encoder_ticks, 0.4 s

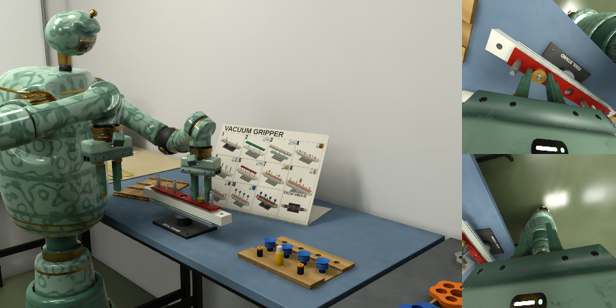R joints 101 87 -82 141 -121 121 -127, 290 -338 230, 0 0 -100, -65 -76 0, 28. L joints 64 -7 -57 76 107 -148 -167, 467 -54 120, 0 1 -100, -93 36 0, 29. Torso joints 356. Base. Camera 689 -1479 586, -9 97 -23, 100 9 -1
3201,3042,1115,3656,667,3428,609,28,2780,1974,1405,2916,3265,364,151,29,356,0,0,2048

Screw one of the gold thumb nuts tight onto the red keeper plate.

3201,3042,1115,3657,667,3428,609,28,2779,1972,1407,2915,3266,360,130,0,356,0,0,2048
